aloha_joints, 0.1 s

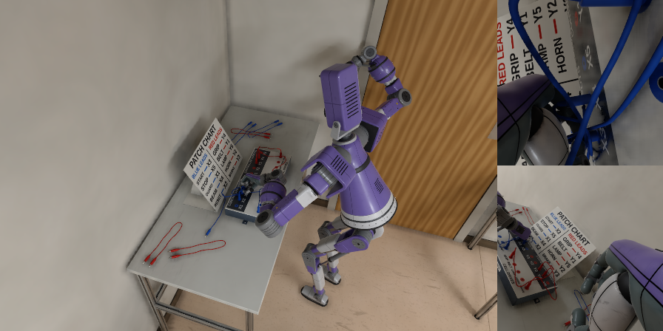R joints 116 106 -49 106 140 -89 -34, 289 -377 419, 16 21 -96, 58 77 27, 10, tips 17 29 106, 18 65 108, 6 43 74, -10 40 66. L joints 56 58 -66 134 -13 -89 23, 454 266 73, 39 73 -56, -88 47 -1, 0, tips 15 -35 106, 19 -56 109, 7 -45 63, -10 -43 56. Torso joints 444. Base. Camera -306 1232 1466, 42 -57 -70, -81 -59 -1
[0.982, 1.013, -1.156, 2.338, -0.228, -1.553, 0.400, 0.00, 0.015, -0.035, 0.106, 0.019, -0.056, 0.109, 0.007, -0.045, 0.063, -0.010, -0.043, 0.056, 2.026, 1.851, -0.854, 1.854, 2.437, -1.562, -0.596, 0.11, 0.017, 0.029, 0.106, 0.018, 0.065, 0.108, 0.006, 0.043, 0.074, -0.010, 0.040, 0.066, 0.444, 0.000, 0.000, 0.000]

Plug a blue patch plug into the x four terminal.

[0.980, 1.009, -1.162, 2.327, -0.229, -1.547, 0.400, 0.00, 0.020, -0.051, 0.097, 0.022, -0.039, 0.097, 0.007, -0.045, 0.063, -0.010, -0.043, 0.056, 2.017, 1.827, -0.840, 1.845, 2.424, -1.565, -0.573, 0.11, 0.018, 0.029, 0.106, 0.017, 0.066, 0.108, 0.006, 0.043, 0.074, -0.010, 0.041, 0.065, 0.443, 0.000, 0.000, 0.000]
